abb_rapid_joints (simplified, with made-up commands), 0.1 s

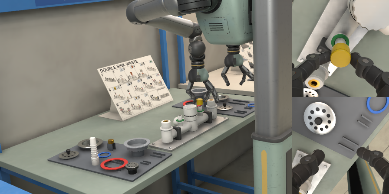R joints 87 84 -123 136 -64 -25 -79, 268 -360 153, 0 0 -100, -82 -57 0, 46, tips 0 -32 145, 23 102 129, 0 31 147, -23 101 131. L joints 84 -9 -115 107 -69 -13 55, 290 -80 136, 0 0 -100, 87 50 0, 22, tips 0 21 144, 23 -78 145, 0 -19 146, -23 -78 145. Torso joints 938. Base. Camera -762 1426 641, 65 -71 -25, -75 -66 -9
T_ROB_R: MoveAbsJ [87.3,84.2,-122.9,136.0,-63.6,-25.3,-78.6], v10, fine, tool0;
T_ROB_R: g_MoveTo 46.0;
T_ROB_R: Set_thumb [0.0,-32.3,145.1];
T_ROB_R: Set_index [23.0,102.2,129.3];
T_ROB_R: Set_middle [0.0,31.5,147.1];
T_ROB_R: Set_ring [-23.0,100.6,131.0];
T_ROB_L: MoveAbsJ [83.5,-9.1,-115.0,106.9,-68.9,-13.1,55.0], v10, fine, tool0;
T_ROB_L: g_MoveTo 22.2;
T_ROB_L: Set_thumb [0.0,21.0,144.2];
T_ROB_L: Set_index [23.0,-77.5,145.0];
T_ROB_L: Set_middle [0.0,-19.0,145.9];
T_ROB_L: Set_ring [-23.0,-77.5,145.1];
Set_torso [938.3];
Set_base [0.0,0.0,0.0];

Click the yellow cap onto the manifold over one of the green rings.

T_ROB_R: MoveAbsJ [87.3,84.3,-122.9,136.0,-63.6,-25.3,-78.7], v10, fine, tool0;
T_ROB_R: g_MoveTo 46.5;
T_ROB_R: Set_index [23.0,102.5,129.4];
T_ROB_R: Set_middle [0.0,31.6,147.0];
T_ROB_R: Set_ring [-23.0,103.2,128.4];
T_ROB_L: MoveAbsJ [83.3,-8.8,-115.1,106.8,-68.7,-12.9,54.5], v20, fine, tool0;
T_ROB_L: g_MoveTo 7.8;
T_ROB_L: Set_thumb [0.0,6.3,138.5];
T_ROB_L: Set_index [23.0,-78.4,144.8];
T_ROB_L: Set_middle [0.0,3.5,136.1];
T_ROB_L: Set_ring [-23.0,-77.8,144.9];
Set_base [-0.1,-0.1,0.0];
